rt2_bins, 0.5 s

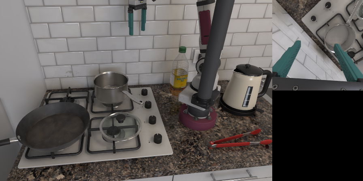R 354 21 364, 0 0 -100, 0 100 0, 80. Camera -243 800 652, 51 -67 -54, -79 -62 1

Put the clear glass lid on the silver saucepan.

0 115 155 117 128 128 128 0
